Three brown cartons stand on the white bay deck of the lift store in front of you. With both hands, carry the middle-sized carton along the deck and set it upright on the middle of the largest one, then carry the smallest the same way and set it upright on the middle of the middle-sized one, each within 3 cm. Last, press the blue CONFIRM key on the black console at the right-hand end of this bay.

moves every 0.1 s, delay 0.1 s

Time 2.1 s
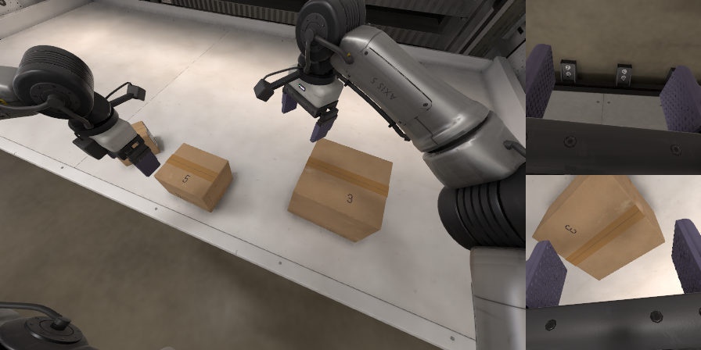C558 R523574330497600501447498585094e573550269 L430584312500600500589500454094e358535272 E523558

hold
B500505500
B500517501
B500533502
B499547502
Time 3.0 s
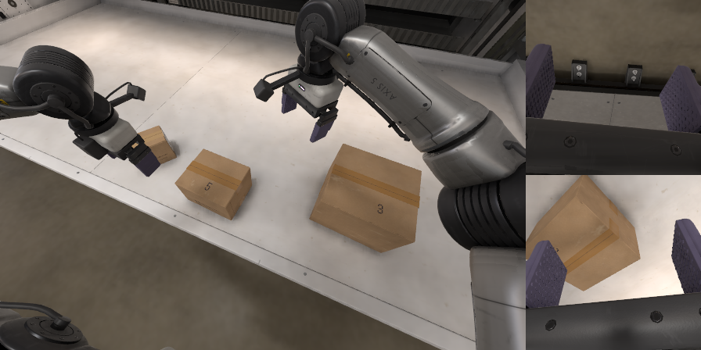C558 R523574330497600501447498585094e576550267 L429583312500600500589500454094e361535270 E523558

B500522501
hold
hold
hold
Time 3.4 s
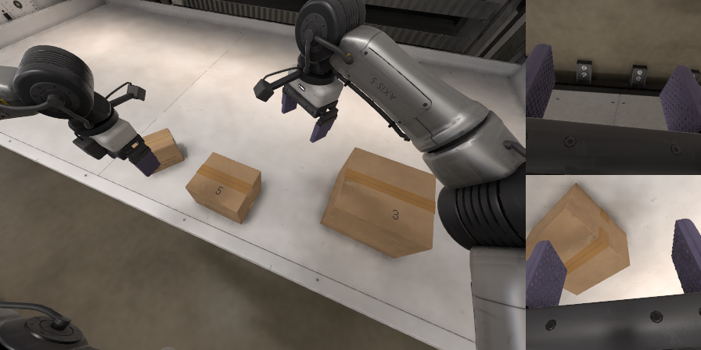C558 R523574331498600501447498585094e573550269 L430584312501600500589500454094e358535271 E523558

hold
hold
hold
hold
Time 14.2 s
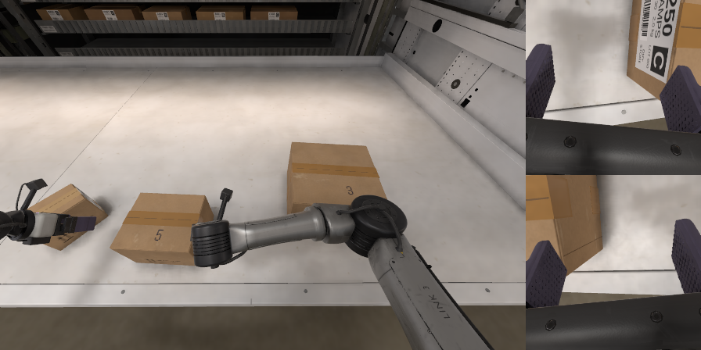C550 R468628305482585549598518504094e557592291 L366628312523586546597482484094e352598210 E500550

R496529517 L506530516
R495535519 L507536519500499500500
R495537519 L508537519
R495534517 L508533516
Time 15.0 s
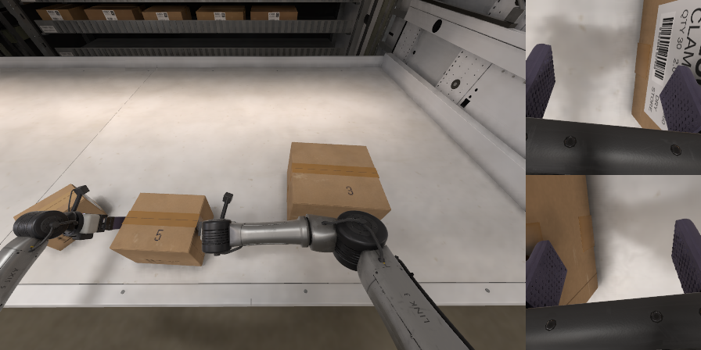C550 R464653318483586549598518504094e552604287 L372653324523586546597482484094e362615221 E500550

R491505503 L508505502
R488502501 L512501500
R487500501e488497500 L512500499
R486500501 L512501499
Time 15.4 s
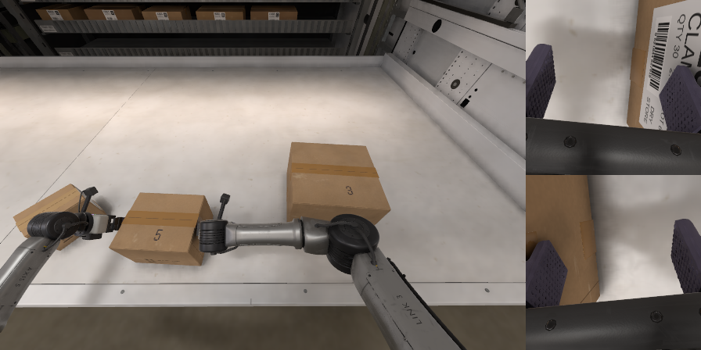C550 R461655319483586549598517504091e549604287 L374654325522586547597483485092e362616222 E500550

R487500501
L511501500
hold
hold
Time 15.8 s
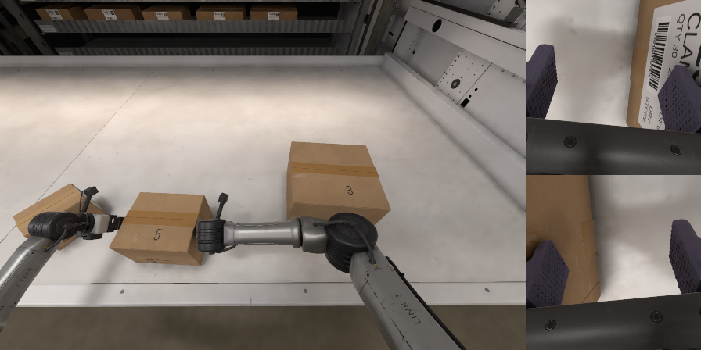C550 R461654319483586549598517504090e549603287 L375654325520586547598484486090e362616222 E500550

R488494501 L511495500
R489486501 L512488500
R492474502 L515475502
R496462503 L520465505
R504454507500500504500 L528457509e501494512
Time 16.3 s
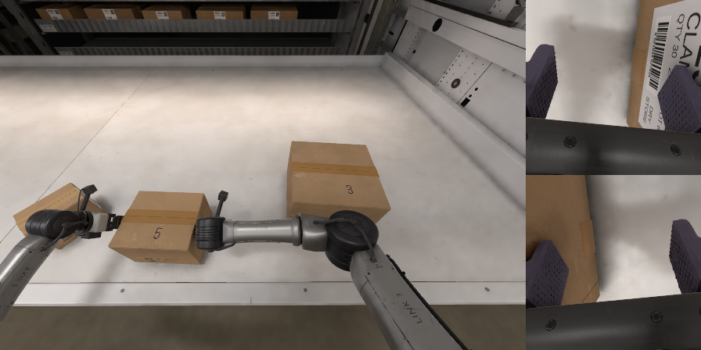C550 R462649319485586548599515503090e550599289 L376648325519587546598486487090e361613223 E500550

R512450509 L536453510e503496517
R519448510 L543451511e506497522
R522450510 L546453511
R524451511 L548454512
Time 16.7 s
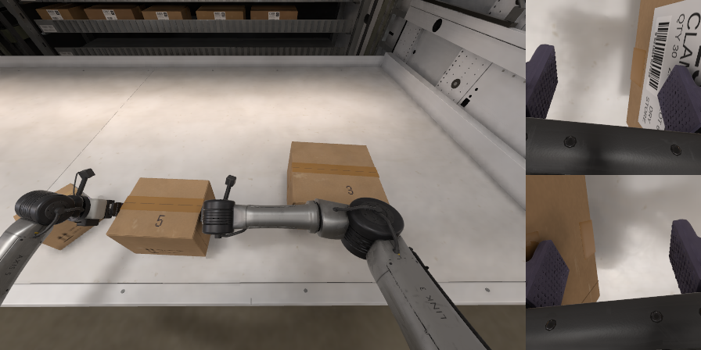C550 R471634322485587548599515503090e559592291 L384633327519587546598486487090e362611228 E500550

R526452512501499504500 L550455512
R527452512 L550455512
R527453512 L551456512502502496500
R529455513501499504500e532476496 L553458512
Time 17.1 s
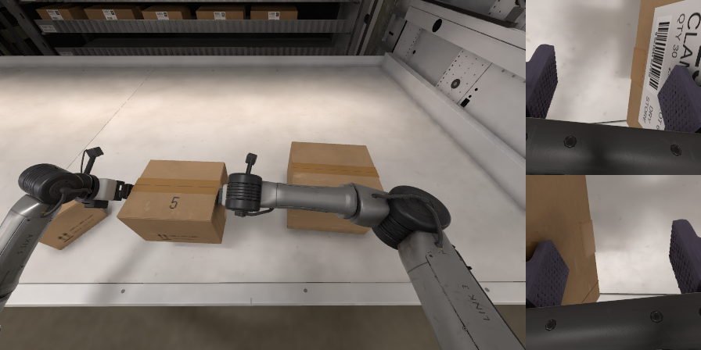C550 R488615327485587548599515503090e577580292 L402614332519587546598486487090e368609244 E500550

R531459513 L555461513e527498542
R534463514 L558466514
R537469514 L561471514501502496500
R540473515501498504500 L564475515
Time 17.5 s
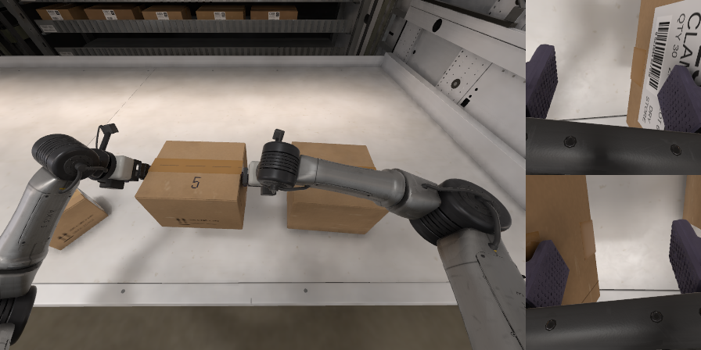C550 R506601332485586548599515504090e593573288 L420600337518587546598486488090e378606260 E500550

R541479516 L565481515
R542485516e534495483 L566487516502502496500e524500522
R543489516 L566491516e543500531
R543492515 L566494515
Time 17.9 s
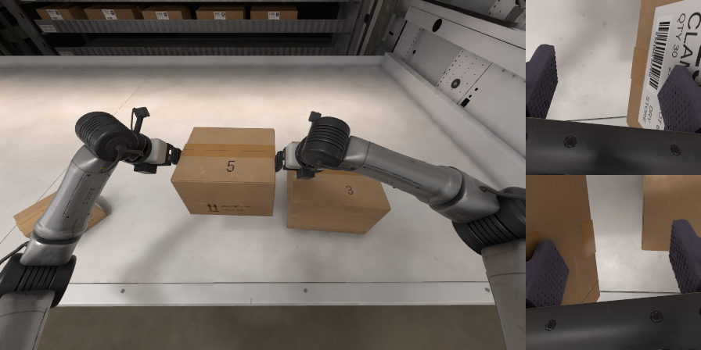C550 R525596338484586548599515505090e605572282 L439595342518587546598485489090e388603270 E500550

R544493516500498504500 L568495515501502496500
R544493517 L567495515
R542494517501498504500 L566495515
R542494516 L566495515502501496500
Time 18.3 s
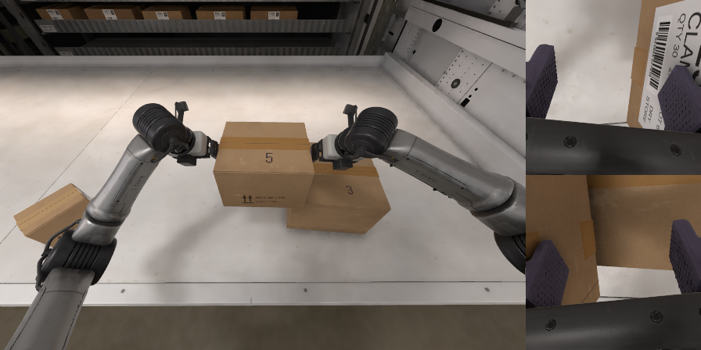C550 R548595345484587547599515505090e618572273 L462595348518587546598485489090e406603281 E500550

R543494516 L567494515
R543493516501498504500 L567494515e550492515
R543493517 L567494515e553491513
R543493517501497504500 L566494515
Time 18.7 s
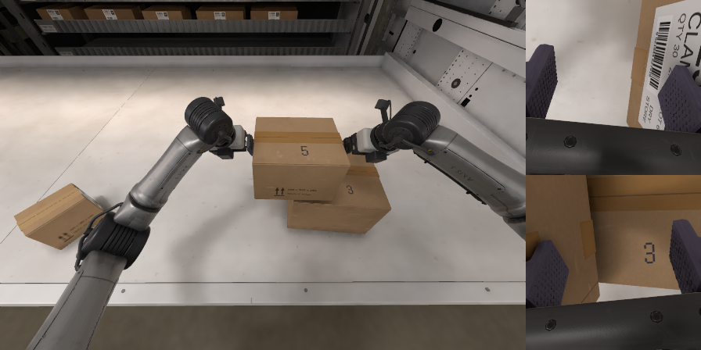C550 R571596351484587547599515505090e626573266 L484596354518587546598485490090e424599288 E500550

R542493517 L566494514
R540493517 L564493514502500496500
R537493516 L561493513
R531493515501497504500 L555493511
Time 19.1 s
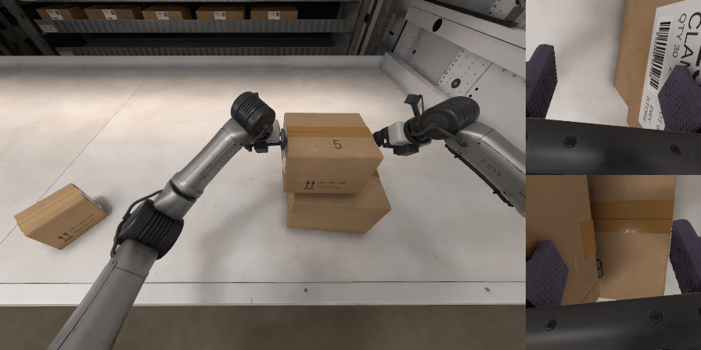C550 R596596358484587547599515506090e630574261 L509596361518587546598485490090e448591292 E500550

R524493513 L548493509
R515493510 L540493507
R507493508 L531493505e521484499
R498493506 L522493502e512487501
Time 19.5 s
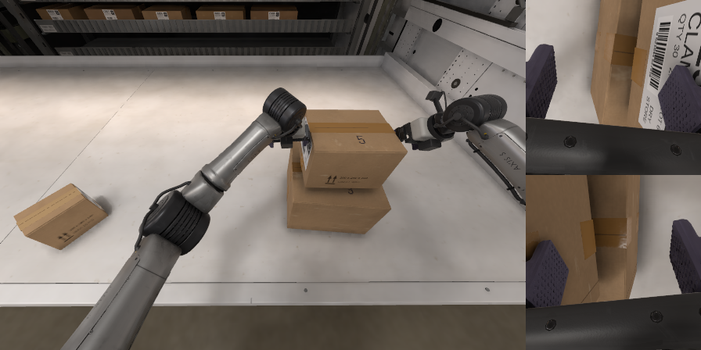C550 R610596362484587547599515506090e630573262 L523596365518587546598485490090e460584292 E500550

R491492504
L512493499
hold
hold
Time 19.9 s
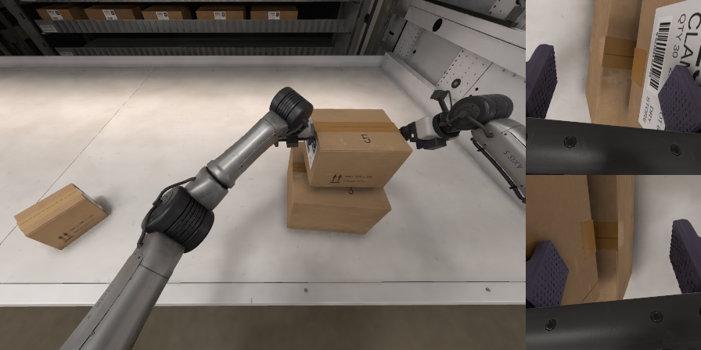C550 R612596362484587547599515506090e630573262 L525596365518587547598485490091e460583292 E500550

R488498503 L512498499
R486504503 L510504500
R485509503e500502499 L509509500501500497500
R485509502e500502500 L509510499
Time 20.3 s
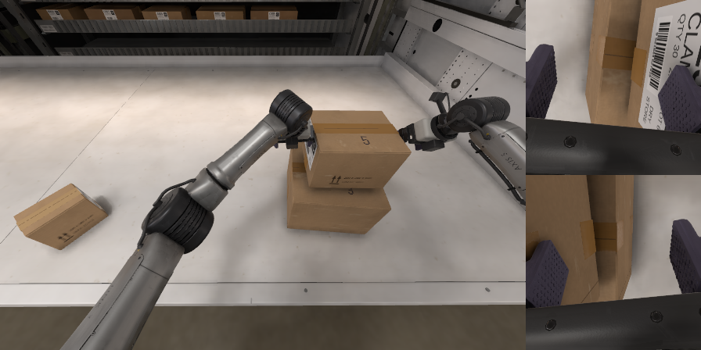C550 R611599362484587547599515506090e630574261 L524599366518587547598485490091e459585292 E500550

R487508502 L511510499
R487505503 L512507499
R487503503 L511505500
R487504503 L511506500
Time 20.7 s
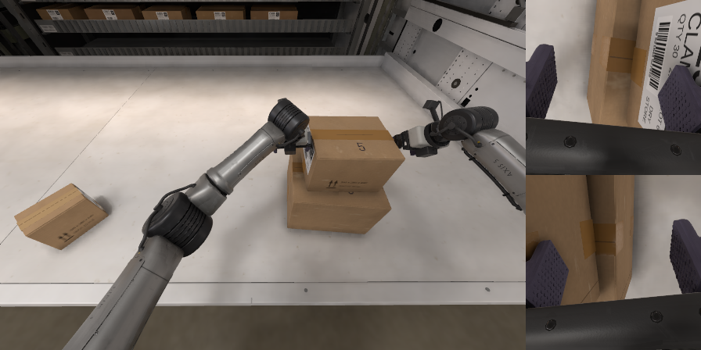C550 R611603362483586548599516506090e630576260 L524603365519586547598484490090e458588291 E500550

R487503502
L510505499
hold
hold
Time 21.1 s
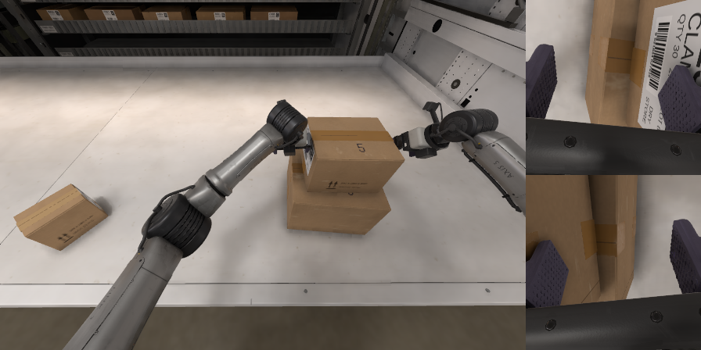C550 R611604362481586548598518507091e631576260 L524604365520586547598483489091e458589291 E500550

R495502502 L502504499
R504502502 L493504499
R512502501 L486504498
R517500499 L480500498
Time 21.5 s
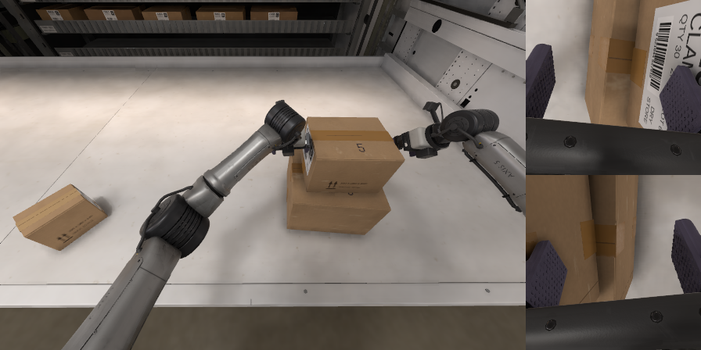C550 R612604363479586547598519509094e630577260 L523604365521586547598482489094e454591291 E500550

R514489494 L484489494
R510478488 L489477488
R505467481 L489467481
R501462476 L483463477
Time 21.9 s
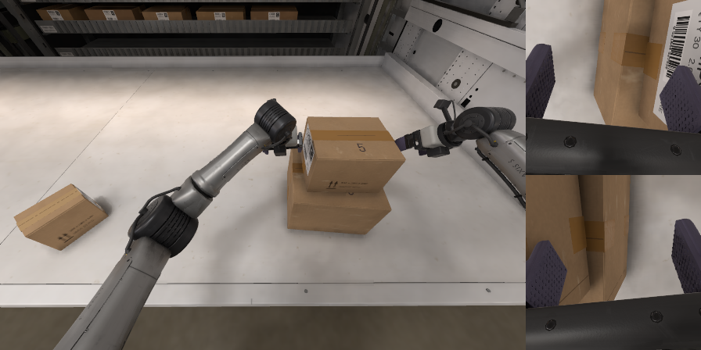C550 R617600360480586548598518509094e632575258 L517600362520586548598482490094e449591292 E500550

R491463474 L475463475e477496501
R481466474500500500500 L467466475e472495501
R470473476501500499500 L461474477500500501500e460490500
R464479477 L456480478501499501500e454489498
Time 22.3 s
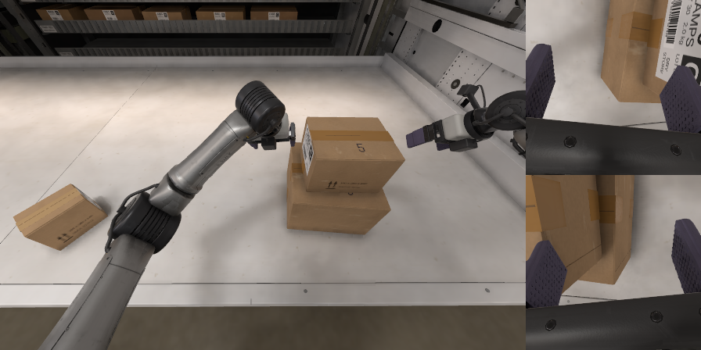C550 R613583349480585548598518508094e638569250 L505584351520585548598482490094e434587293 E500550

R458486479501500499500 L453486479501499501500e449489494
R456489481501500499500 L452488480501499501500e449489491
R455491482501500499500 L451490481501500502500e446486487
R455491482501501499500 L451491482501500502500e451489485
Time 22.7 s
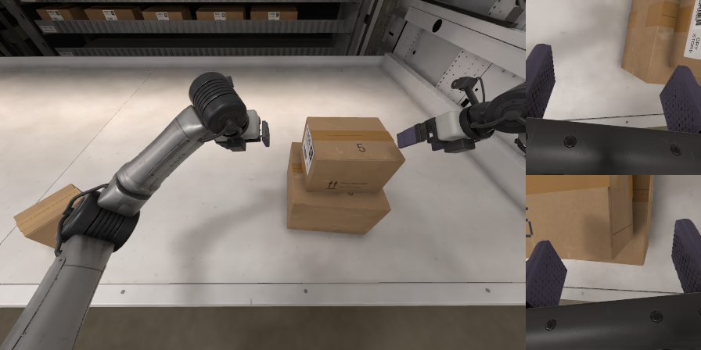C550 R595577340482585550598516508094e638567250 L486578343518584550598484491094e413583289 E500550

R456491482501501499500 L451490482501499501500e450488481
R456491482501500499500 L451491481500499501500e451486478
R456491482501500499500 L451490481501499501500e454489476
R457491483501500499500 L452490481
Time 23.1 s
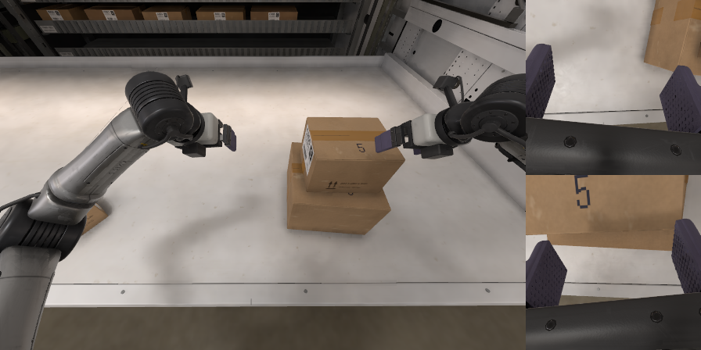C550 R577574333484584552599514508094e635565254 L466574335516584552599486491094e393578280 E500550

R461492485501500500500 L457492483501499501500
R467492487501500500500 L464493486
R475495490501501499500 L473495490500500501500
R482496493 L480496493500500501500
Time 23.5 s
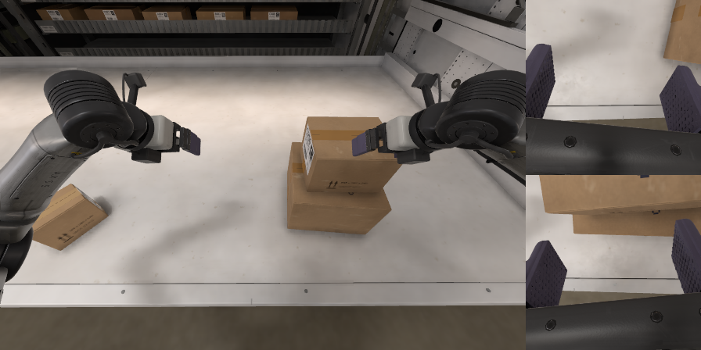C550 R563570327485583553599513507094e632563259 L450570329515583554599487492094e383577273 E500550

R490498496 L489498496
hold
hold
hold
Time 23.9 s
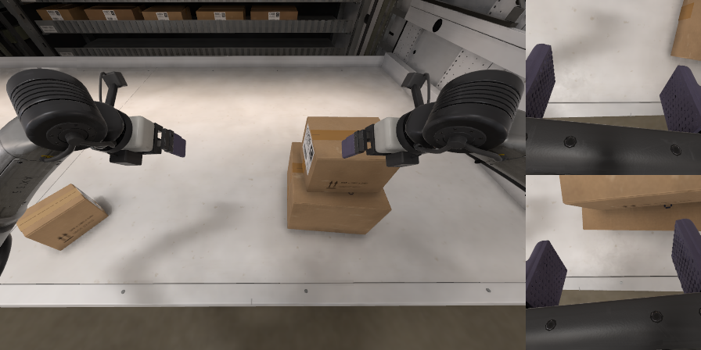C550 R558569325486583554599512507094e629562262 L445569327514583554599488492094e379577270 E500550

hold
hold
B500501502
B500504509
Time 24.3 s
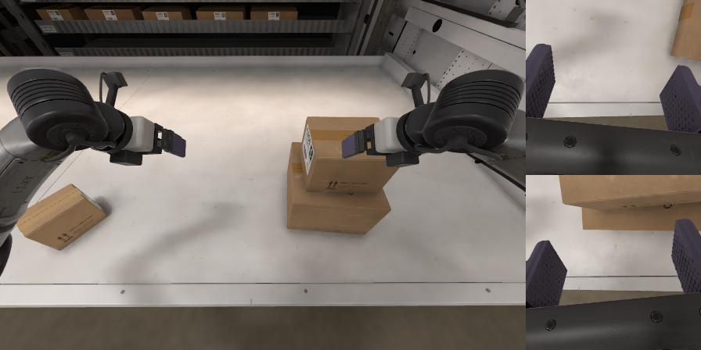C550 R558569325486583554599512507094e629562261 L445569327514583554599488492094e379577270 E500550

B500508520
B500513531
B500518541
B501523550
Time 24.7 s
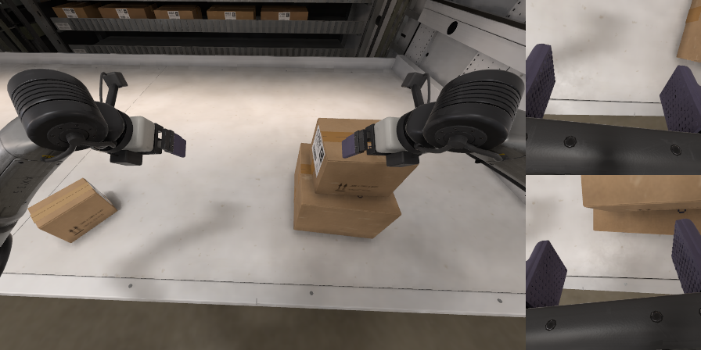C550 R558569325486583554599512507094e629562261 L445570327514583554599488492094e378577270 E500550

B502527559
B504530566
B505533572
B507535577
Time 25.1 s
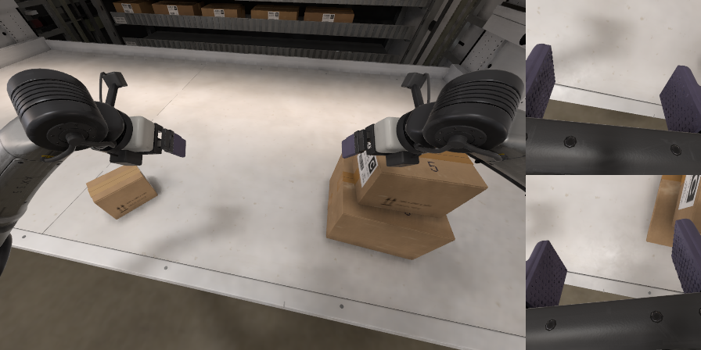C550 R558569325486583554599512507094e629562262 L445569327514583554599488492094e378577270 E500550

B510536580
B513537582
B515537583
B517535583
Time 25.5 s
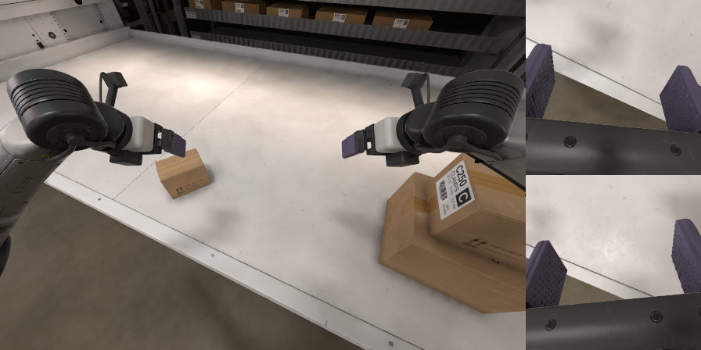C550 R558569325486583554599512507094e629562262 L445569327514583554599488492094e379577270 E500550

B518533581
B519530576
B519526571
B518523565
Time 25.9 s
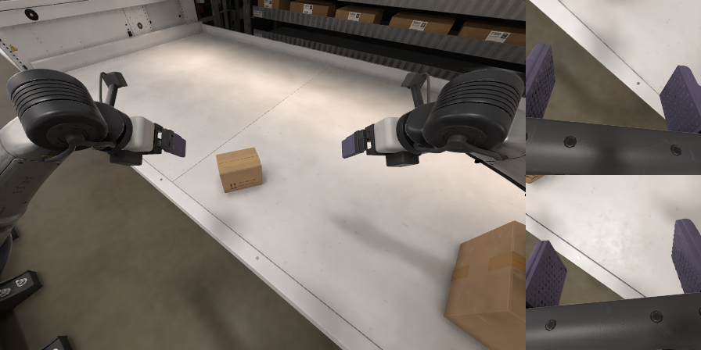C550 R558569325486583554599512507094e629562261 L445569327514583554599488492094e379577270 E500550

B517520559
B516515550
B513511540
B510509531
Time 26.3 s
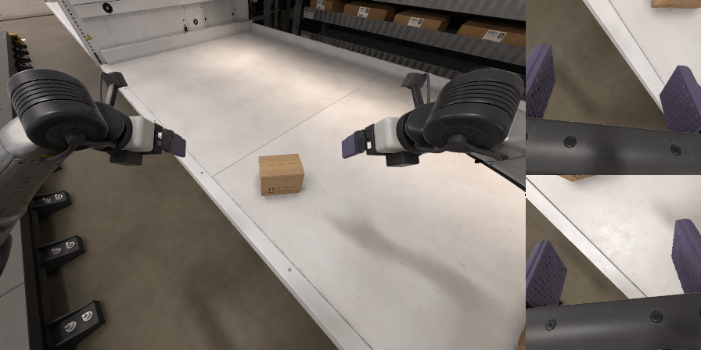C550 R557569325486583554599512507094e628562264 L445569327514583554599488492094e378577269 E500550

B507506520
B503503510
hold
hold
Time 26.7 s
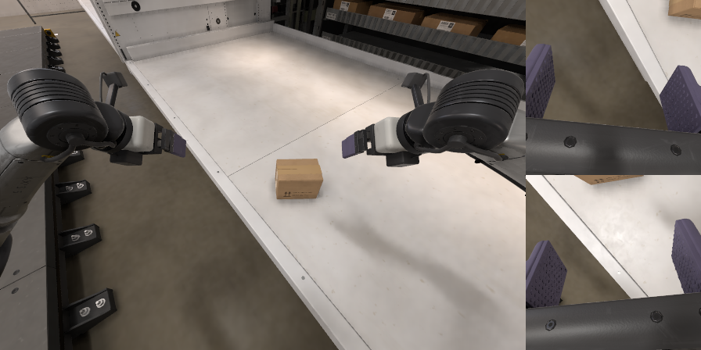C550 R558569325486583554599512507094e629562261 L445569327514583554599488492094e379577270 E500550

hold
hold
hold
hold
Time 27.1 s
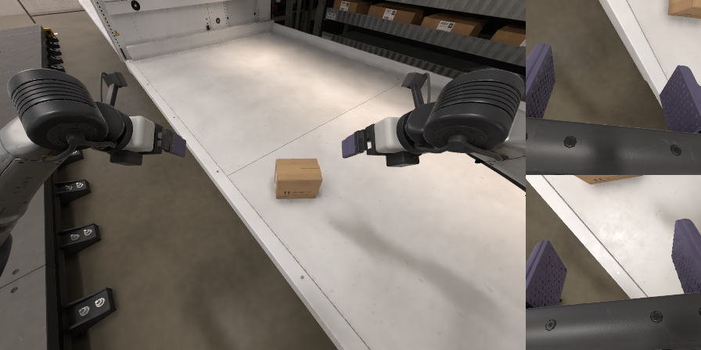C550 R558569325486583554599512507094e629562261 L445569327514583554599488492094e379577270 E500550

hold
hold
hold
R503506506 L507505505
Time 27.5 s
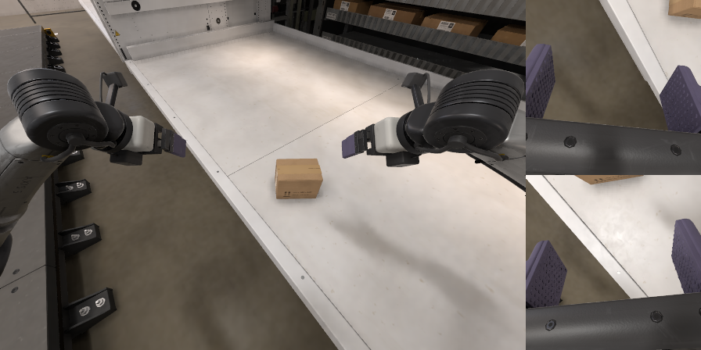C550 R558569325486583554599512507094e629562261 L445569327514583554599488492094e379577270 E500550

R507512512 L515512512
R513519519501499501500 L525520519501500499500
R516523524 L532524523
R518528528501499501500 L537528526501501499500
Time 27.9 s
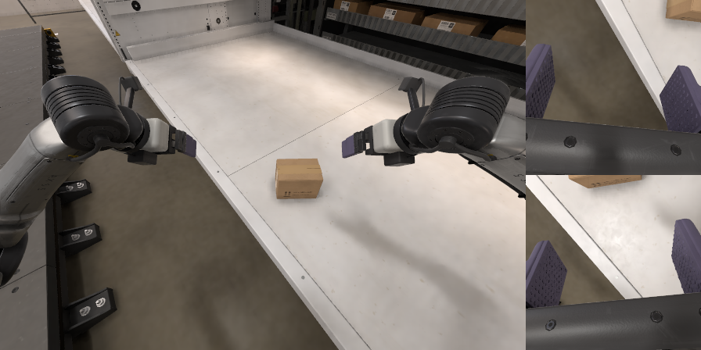C550 R561575331485583554599513508094e630566260 L452575332515583554599488492094e386581275 E500550

R518529529501498501500 L538529528501501499500
R518530530 L538531530501500498500
R519530530501499501500 L539531530501500498500
R519530530501499502500 L539531529
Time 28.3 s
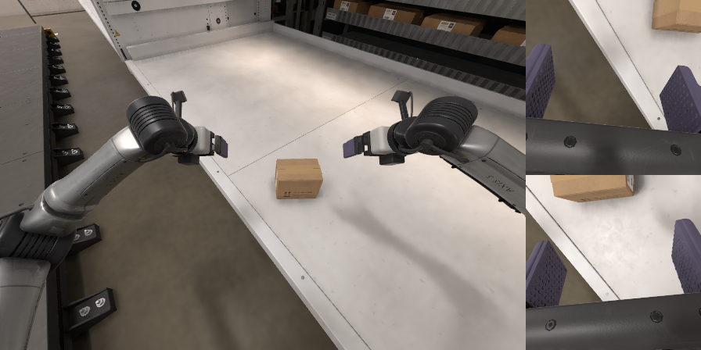C550 R568586342483582555599514509094e631571260 L466586343516582555599486491094e395585281 E500550

R519530530501499502500 L539530528501501499500
R518530530501499501500 L538529528502501499500
R516527528502499501500 L535527527502500499500
R514523524502499501500 L530524523501500499500
